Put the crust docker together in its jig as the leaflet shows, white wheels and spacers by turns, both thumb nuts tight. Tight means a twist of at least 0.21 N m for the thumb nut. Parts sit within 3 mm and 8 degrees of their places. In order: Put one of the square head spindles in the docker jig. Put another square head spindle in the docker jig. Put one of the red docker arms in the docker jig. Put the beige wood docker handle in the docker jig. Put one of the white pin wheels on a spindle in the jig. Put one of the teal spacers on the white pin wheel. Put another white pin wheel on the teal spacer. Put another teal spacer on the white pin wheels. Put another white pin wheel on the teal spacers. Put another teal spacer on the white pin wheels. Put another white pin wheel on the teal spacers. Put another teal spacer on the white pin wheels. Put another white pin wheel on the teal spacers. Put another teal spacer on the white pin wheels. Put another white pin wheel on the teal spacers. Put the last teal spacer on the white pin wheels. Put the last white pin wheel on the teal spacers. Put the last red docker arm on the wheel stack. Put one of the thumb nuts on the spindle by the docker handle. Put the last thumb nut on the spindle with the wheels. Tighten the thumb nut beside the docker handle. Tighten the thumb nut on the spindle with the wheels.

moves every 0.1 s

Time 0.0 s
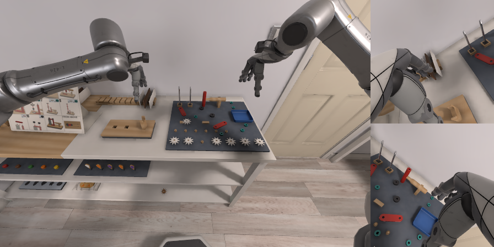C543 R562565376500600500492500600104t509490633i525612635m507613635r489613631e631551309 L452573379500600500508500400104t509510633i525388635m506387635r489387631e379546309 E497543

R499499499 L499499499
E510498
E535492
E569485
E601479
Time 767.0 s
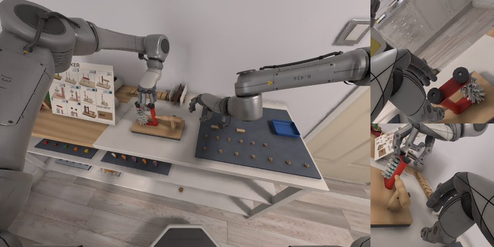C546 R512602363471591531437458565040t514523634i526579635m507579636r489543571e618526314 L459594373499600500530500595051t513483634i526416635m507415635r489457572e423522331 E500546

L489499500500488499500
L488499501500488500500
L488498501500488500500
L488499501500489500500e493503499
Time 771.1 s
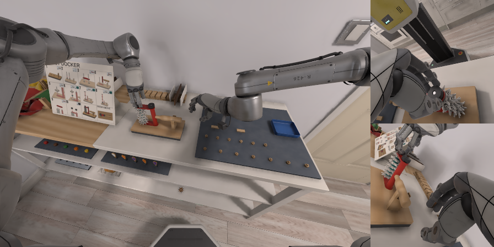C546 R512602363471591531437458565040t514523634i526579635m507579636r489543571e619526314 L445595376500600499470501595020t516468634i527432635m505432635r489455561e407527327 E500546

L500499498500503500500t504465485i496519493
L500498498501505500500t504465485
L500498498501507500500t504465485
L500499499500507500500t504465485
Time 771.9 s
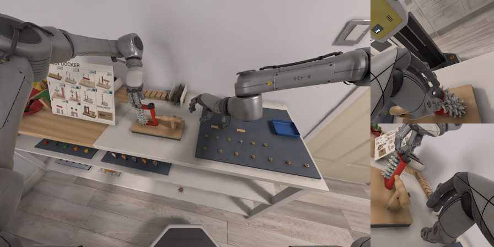C546 R512602363471591531437458565040t514523634i526579635m507579636r489543571e619526314 L444595376500600500484500599020t516468634i526431635m505432635r489453560e409526328 E500546

Lt504465485
Lt503465485
Lt503465485
Lt503465485
Lt503465485
L500499499500502500500t503465485i496520493
L500499499500503500500t503465485
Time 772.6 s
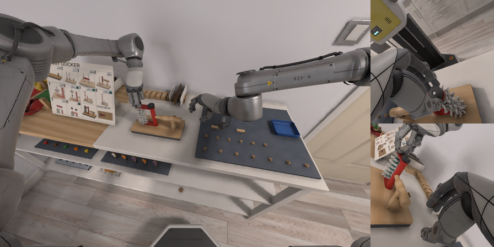C546 R512602363471591531437458565040t514523634i526579635m507579636r489543571e619526314 L445595376500600499486501599020t516468634i526431635m506432635r489453560e410526328 E500546

L500499498500505500500t503465485
L500499498500506500500t503465485
L500499499500506500500t503465485
L500499499501506500500t503465485
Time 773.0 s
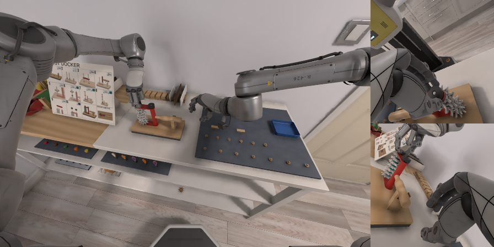C546 R512602363471591531437458565040t514523634i526579635m507579636r489543571e619526314 L445595376500600499493501600020t516468634i525431636m506432635r489453560e411526328 E500546

L499499498501505500500t503465485
L499499498500504500500t503465485
L500499498500503500500t503465485
Lt503465485
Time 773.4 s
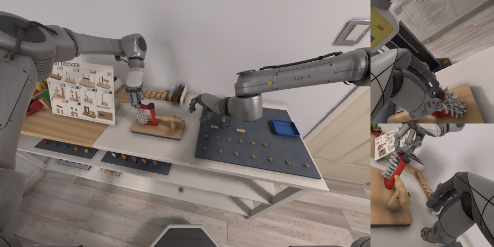C546 R512602363471591531437458565040t514523634i526579635m507579636r489543571e619526314 L445595376500600500498500600020t516468634i525431636m506432635r489453560e411526328 E500546

Lt503465485
Lt503465485
Lt503465485
L499499499500503500500t502465485
L499499499500505500500t502465485
L500499499500508500500t502465485
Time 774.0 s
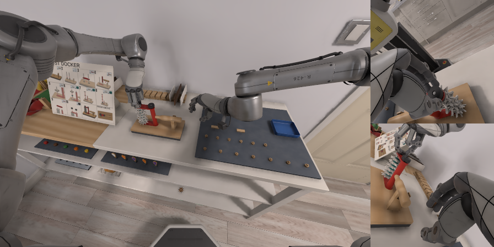C546 R512602363471591531437458565040t514523634i526579635m507579636r489543571e618526314 L444595376500600499501501600020t516468634i525431636m506432635r489453560e412526329 E500546

L500499499500511500500t502465485
L500499498500514500500t502465485
L499499498501515500500t502465485e511495502
L499499498501514500500t502465485
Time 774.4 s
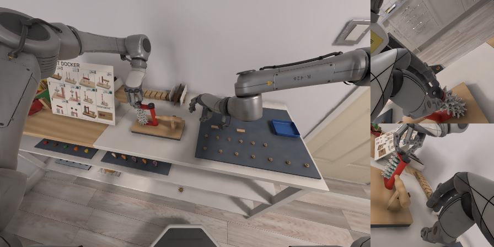C546 R512602363471591531437458565040t514523634i526579635m507579636r489543571e619526314 L445595376500600500518500598020t516468634i525431636m506432635r489453560e414524329 E500546

L500499499500513501500t502465485
L500499499500510501500t502465485
L500499499500507500500t502465485
Lt502465485
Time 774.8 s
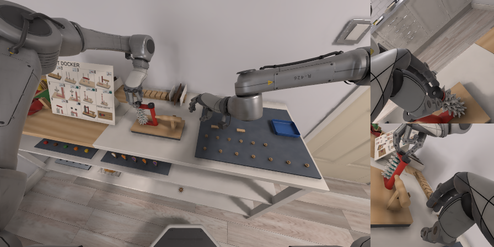C546 R512601363471591531437458565040t514523634i526579635m507579636r489543571e618525314 L444595376500600499531501595020t516468634i525431636m506432635r489453560e416522329 E500546

Lt502465485
Lt501465485
Lt501465485
Lt501465485
L499499499500503500500t501465485
L499499499500505500500t501465485
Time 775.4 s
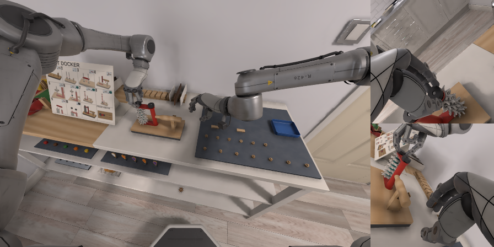C546 R512601363471591531437458565040t514523634i526579635m507579636r489543571e618525314 L444595376500600499534501594020t516468634i525431636m506432635r489453560e417522329 E500546

L500499498501508500500t501465485
L500499498501510500500t501465485
L499499498500512500500t501465485
L499499499500514500500t501465485
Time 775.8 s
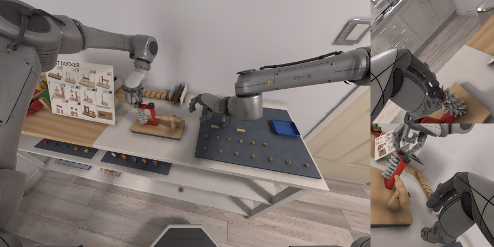C546 R512601363471591531437458565040t514523634i526579635m507579636r489543571e618525314 L445595376500600500545500589020t516468634i525431636m506432635r489453560e418521329 E500546

L500499499500516500500t501465485
L500498499500516500500t501465485
L499499499500514500500t501465485
L499499498501511500500t500465485
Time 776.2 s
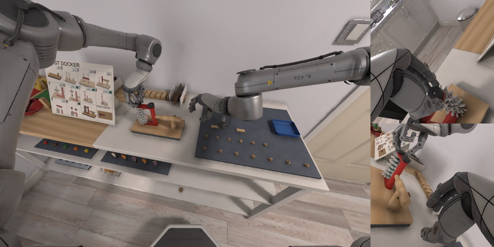C546 R512601363471591531437458565040t514523634i526579635m507579636r489543571e618525314 L444595376500600499564501577020t516468634i525431636m506432635r489453560e419518328 E500546

L500499498501509500500t500465485
L499499499500506500500t500465485
L499499499500504500500t500465485
Lt500465485
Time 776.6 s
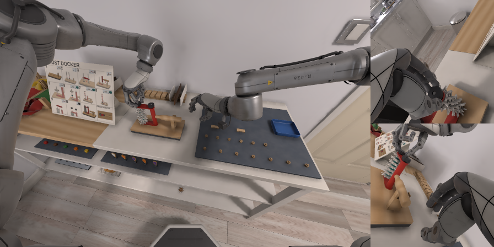C546 R512601363471591531437458565040t514523634i526579635m507579636r489543571e618525314 L444595376500600500569500572020t516468634i525431636m506432635r489453560e419517328 E500546

Lt500465485
Lt500465485
Lt500465485
Lt500465485
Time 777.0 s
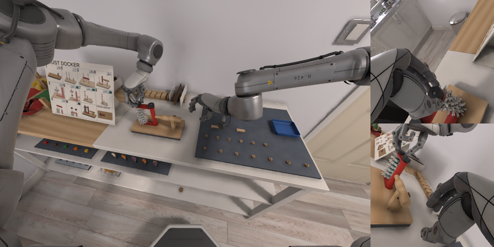C546 R512601363471591531437458565040t514523634i526579635m507579636r489543571e618525314 L444595376500600500569500572020t516468634i525431636m506432635r489453560e419517328 E500546

Lt500465485
Lt500465485
Lt500465485
Lt500465485
L500499499500501500500t499465485
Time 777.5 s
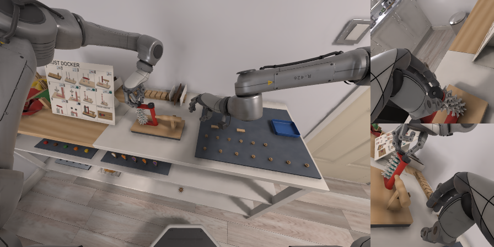C546 R512601363471591531437458565040t514523634i526579635m507579636r489543571e618525314 L444595376500600500569500572020t516468634i525431636m506432635r489453560e419517328 E500546

L500499499500503500500t499465485
L499498498500506500500t499465485
L499498498500509500500t499465485
L499499499500511500500t499465485
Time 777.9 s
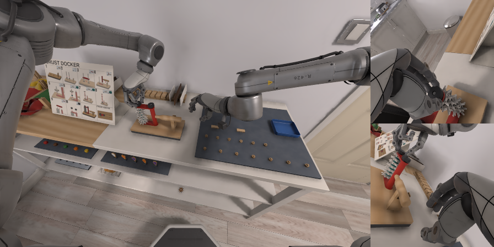C546 R512601363471591531437458565040t514523634i526579635m507579636r489543571e618525314 L444595376500600500576501565020t516468634i525431636m506432635r489453560e419516328 E500546

L499499499500513500500t499465485
L499498498500515500500t499465485
L499499498500516500500t499465485
L500499499501515500500t499465485
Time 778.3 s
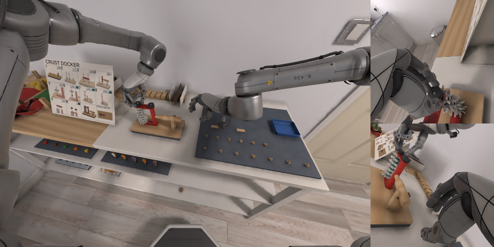C546 R512601363471591531437458565040t514523634i526579635m507579636r489543571e618525314 L444595376500600500588500548020t516468634i525431636m506432635r489453560e418514327 E500546

L499498499501513500500t499465485e502493499
L499499499500510500500t499465485
L499499498500507500500t499465485
L500499498500505500500t499465485
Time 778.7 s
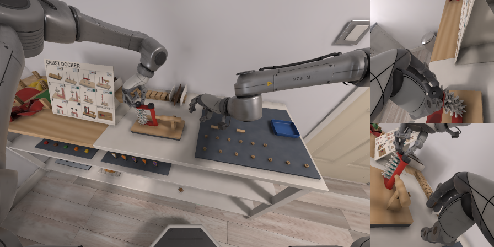C546 R512602363471591531437458565040t514523634i526579635m507579636r489543571e618526314 L444595376500600500593500537020t516468634i525431636m506432635r489453560e418512326 E500546

Lt498465485
Lt498465485
Lt498465485
Lt498465485
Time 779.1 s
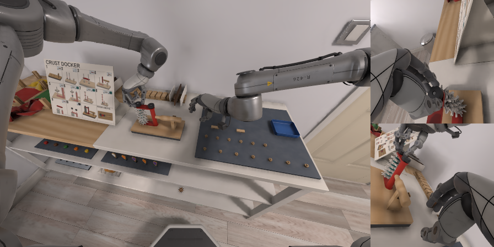C546 R512602363471591531437458565040t514523634i526579635m507579636r489543571e618526314 L444595376499600500593501536020t516468634i525431636m506432635r489453560e418511326 E500546

L499499499t498465485
Lt498465485
Lt498465485i498520492
Lt498465485
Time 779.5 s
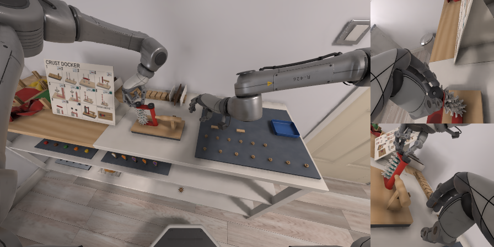C546 R512602363471591531437458565040t514523634i526579635m507579636r489543571e618526314 L444595376499600500593501536020t516468634i526431635m506432635r489453560e418511326 E500546

Lt498465485
Lt498465485
Lt498465485
Lt498465485
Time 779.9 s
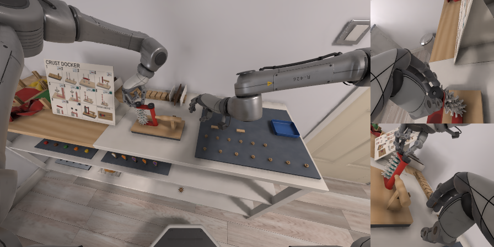C546 R512602363471591531437458565040t514523634i526579635m507579636r489543571e618526314 L444595376499600500593501536020t516468634i527432635m506432635r489453560e418511326 E500546

Lt498465485
Lt498465485
Lt498465485
Lt498465485
Lt498465485
Lt498465485
Lt498465485
Lt498465485
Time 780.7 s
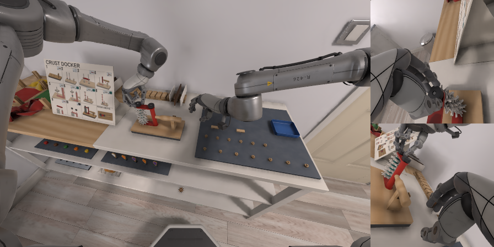C546 R512602363471591531437458565040t514523634i526579635m507579636r489543571e618526314 L444595376499600500593501536020t516468634i527432635m506432635r489453560e418511326 E500546

Lt498465485
Lt498465485
Lt498465485
Lt498465485
Lt498465485
Lt498465485
Lt498465485
Lt498465485
Lt498465485
Lt498465485
Lt498465485
Lt498465485
Lt498465485
Lt498465485
Lt498465485
Lt498465485
Lt498465485
Lt498465485
Lt498465485
Lt498465485
Lt498465485
Lt498465485
Lt498465485i496520492
Lt498465485
Lt498465485
Lt499465485
Lt499465485
Lt499465485m500516493
Lt499465485
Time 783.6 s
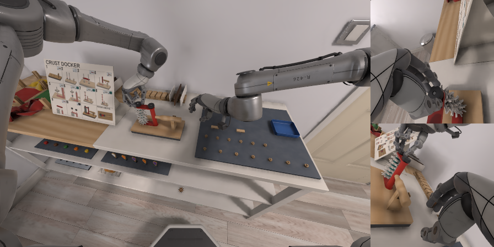C546 R512602363471591531437458565040t514523634i526579635m507579636r489543571e618526314 L444595376499600500593501536020t516468634i527432635m506432635r489453560e418511326 E500546

Lt499465485
Lt499465485m499515493
Lt499465485
Lt499465485
Lt499465485
Lt499465485i495520492m499516493
Lt499465485
Lt499465485
Lt499465485
Lt499465485
Lt499465485
Lt499465485
Lt499465485
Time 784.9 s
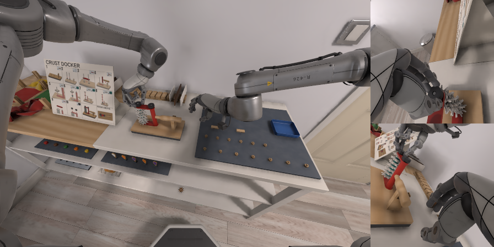C546 R512602363471591531437458565040t514523634i526579635m507579636r489543571e618526314 L444595376499600500593501536020t515468634i526432635m506432635r489453560e418511326 E500546

L499499499500502500500t499465485
L499499499500505500500t499465485
L499499499500509500500t499465485
L499499499500511500500t499465485
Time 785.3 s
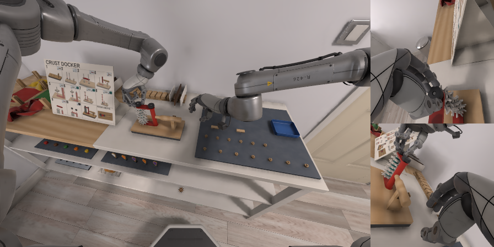C546 R512602363471591531437458565040t514523634i526579635m507579636r489543571e618526314 L444595376499600500596501528020t515468634i526432635m506432635r489453560e417511325 E500546

L500498499500515500500t499465485
L500498499501518500500t499465485
L499499498501517500500t499464485
L499499498500515500500t499466486i497520492m500512494
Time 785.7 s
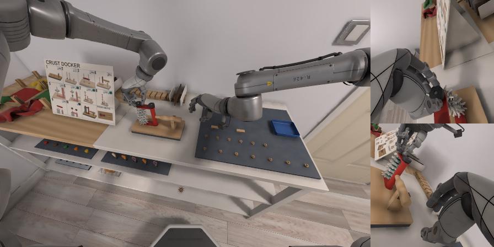C546 R512602363471591531437458565040t514523634i526579635m507579636r489543571e618526314 L444596376499600500600501505019t515468634i526431635m506435634r489453560e415508323 E500546

L500499499500511500500t499466486
L500499500500508500500t499464485i496522492
L500498500500505499500t499464485
Lt499465485
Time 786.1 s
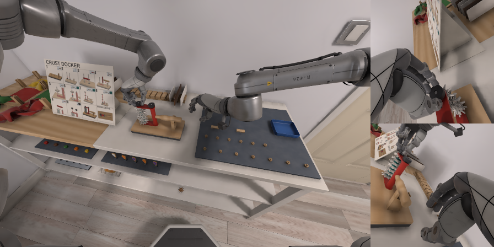C546 R512602363471591531437458565040t514523634i526579635m507579636r489543571e618526314 L444595376500600500600500495019t516468634i524430636m506435634r489453560e414507322 E500546

L500499499500501500500t499465485
Lt499465485
Lt499465485
Lt498465485i498523491
Lt498465485
Lt498465485m500510495
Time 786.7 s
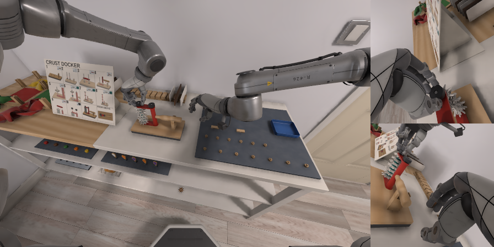C546 R512602363471591531437458565040t514523634i526579635m507579636r489543571e618526314 L445595376500600500600500495019t516468634i524430636m506435634r489453560e414507322 E500546

Lt498465485
Lt498465485
Lt498465485
Lt498465485
Lt498465485
Lt498465485
Lt498465485
Lt498465485
Lt497465485
Lt497465485m500510496
Lt497465485
Lt497465485
Lt497465485
Lt497465485
Lt497465485
Lt497465485
Lt497465485
Lt497465485
Lt497465485
Lt496465485
Lt496465485
Lt496465485
Lt496465485
Lt496465485
Lt498474490i499518494m500507497
Lt498491497i500506498m500502499
Lt500501500i499500500m500499500
